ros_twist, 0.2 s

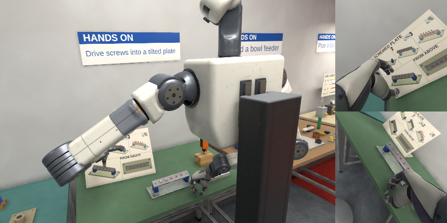R 268 -18 34, 4 3 -100, 88 47 5, 21, tips 16 29 124, 23 64 125, 7 65 125, -9 40 66, -22 39 60. L 559 397 195, 42 -3 -91, -90 7 -42, 50, tips 15 -14 124, 23 -79 126, 6 -79 125, -10 -40 66, -21 -39 59. Base. Camera -455 463 701, 88 -40 -26, -43 -90 -5

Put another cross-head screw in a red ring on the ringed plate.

right_twist: {linear: {x: -0.002, y: 0.000, z: -0.027}, angular: {x: 0.00, y: 0.00, z: 0.00}}
right_gripper: {position: 0.021}
right_thumb: {thumb_x: 0.000, thumb_y: 0.000, thumb_z: 0.000}
right_index: {index_x: 0.000, index_y: 0.000, index_z: 0.000}
right_middle: {middle_x: 0.000, middle_y: 0.000, middle_z: 0.000}
right_ring: {ring_x: 0.000, ring_y: 0.000, ring_z: 0.000}
right_little: {little_x: 0.000, little_y: 0.000, little_z: 0.000}
left_twist: {linear: {x: 0.000, y: 0.000, z: 0.000}, angular: {x: 0.00, y: 0.00, z: 0.00}}
left_gripper: {position: 0.050}
left_thumb: {thumb_x: 0.000, thumb_y: 0.000, thumb_z: 0.000}
left_index: {index_x: 0.000, index_y: 0.000, index_z: 0.000}
left_middle: {middle_x: 0.000, middle_y: 0.000, middle_z: 0.000}
left_ring: {ring_x: 0.000, ring_y: 0.000, ring_z: 0.000}
left_little: {little_x: 0.000, little_y: 0.000, little_z: 0.000}
cmd_vel: {linear: {x: 0.000, y: 0.000}, angular: {z: 0.00}}
